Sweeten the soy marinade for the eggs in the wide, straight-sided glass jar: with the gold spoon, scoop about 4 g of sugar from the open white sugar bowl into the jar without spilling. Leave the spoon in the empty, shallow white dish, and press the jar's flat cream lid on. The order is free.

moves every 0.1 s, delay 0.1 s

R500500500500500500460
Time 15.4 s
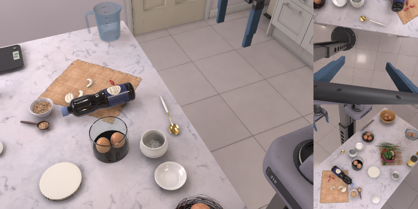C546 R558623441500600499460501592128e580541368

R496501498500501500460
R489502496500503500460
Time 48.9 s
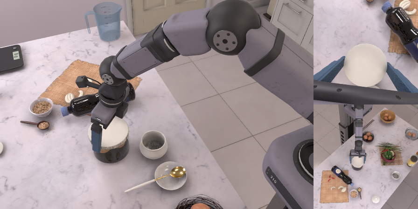C546 R464682391482598509540499592122e533566359

hold
hold
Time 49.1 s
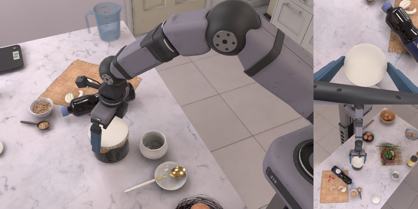C546 R464682391483598509540499592128e533567359

R500500500
R500498500
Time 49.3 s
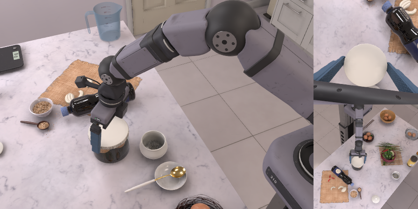C546 R464682391483598509540499592128e533567359

R500495500
R501488499
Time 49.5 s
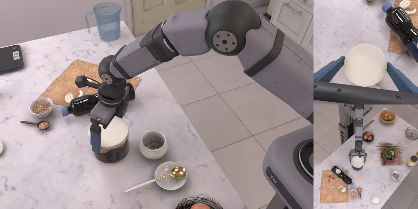C546 R464681391483598509540499592128e533567359

R502478499
R505469498
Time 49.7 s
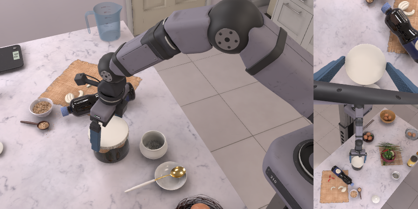C546 R464676390483598509540499592128e535564358

R509461495
R514459493
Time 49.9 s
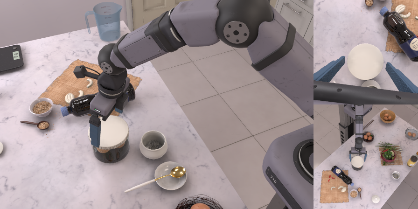C546 R465671390483598509540499592128e536561358

R518462491
R519470491
